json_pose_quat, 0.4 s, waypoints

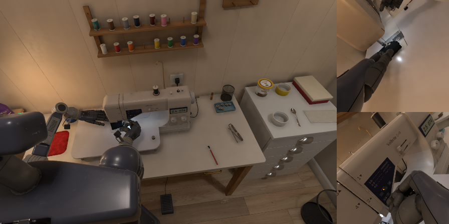R 489 -167 912, 90 36 -24, 37 -93 -1, 0, tips 21 44 80, 18 48 124, 6 43 74, -10 40 66, -22 38 60. L 565 51 810, 6 -14 -99, -9 98 -15, 28, tips 56 -104 74, 27 -144 97, 5 -151 105, -18 -145 98, -40 -123 85. Base. Camera -173 -343 1749, 64 -5 -77, -12 -99 -4
{"right": {"position": [0.489, -0.167, 0.912], "rotation": [0.118, -0.773, -0.146, -0.606], "gripper": 0.000, "thumb": [0.021, 0.044, 0.080], "index": [0.018, 0.048, 0.124], "middle": [0.006, 0.043, 0.074], "ring": [-0.010, 0.040, 0.066], "little": [-0.022, 0.038, 0.060]}, "left": {"position": [0.565, 0.051, 0.810], "rotation": [0.027, -0.049, 0.996, -0.073], "gripper": 0.028, "thumb": [0.056, -0.104, 0.074], "index": [0.027, -0.144, 0.097], "middle": [0.005, -0.151, 0.105], "ring": [-0.018, -0.145, 0.098], "little": [-0.040, -0.123, 0.085]}, "base": [0.000, 0.000, 0.000]}

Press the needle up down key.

{"right": {"thumb": [0.022, 0.044, 0.080], "index": [0.017, 0.048, 0.124], "ring": [-0.010, 0.040, 0.067], "little": [-0.022, 0.039, 0.059]}, "left": {"position": [0.571, 0.051, 0.811], "rotation": [0.025, -0.028, 0.997, -0.074], "gripper": 0.029, "middle": [0.005, -0.154, 0.101], "little": [-0.040, -0.122, 0.085]}}
